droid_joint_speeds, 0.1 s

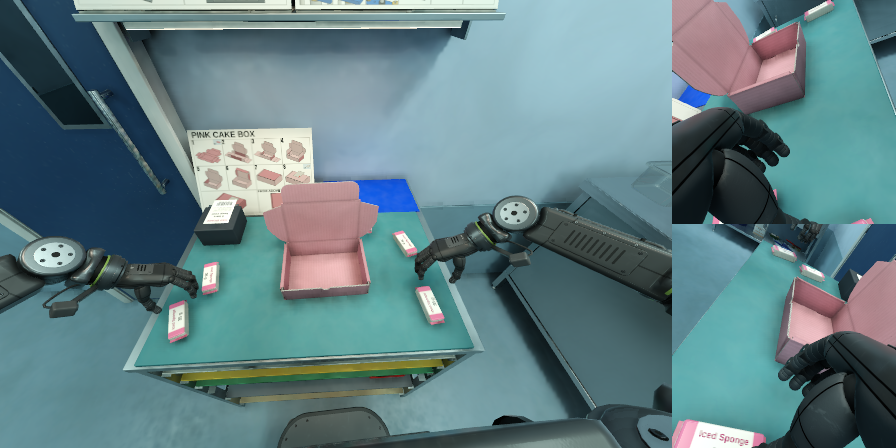R joints 50 78 -61 112 116 -65 -48, 384 -266 989, -21 7 -98, 26 96 1, 58, tips 12 4 105, 18 75 106, 4 75 105, -10 75 102, -23 76 91. L joints 51 87 -67 109 122 -58 -54, 384 327 977, -18 -10 -98, -44 90 -1, 58, tips 13 -4 104, 18 -74 105, 3 -75 106, -10 -75 102, -23 -76 91. Torso joints 780. Base. Head -5 46. Camera 133 -7 1451, 69 -6 -72, -9 -100 0

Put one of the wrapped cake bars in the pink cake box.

[-0.09, -0.06, -0.03, 0.01, -0.10, -0.19, -0.53, 0.28, 0.000, 0.000, 0.000, 0.000, 0.000, 0.000, 0.000, 0.000, 0.000, 0.000, 0.000, 0.000, 0.000, 0.000, 0.000, 0.00, 0.00, 0.02, -0.01, -0.07, -0.04, -0.12, 0.28, 0.000, 0.000, 0.000, 0.000, 0.000, 0.000, 0.000, 0.000, 0.000, 0.000, 0.000, 0.000, 0.000, 0.000, 0.000, 0.000, 0.000, 0.000, 0.00, 0.00, 0.00]
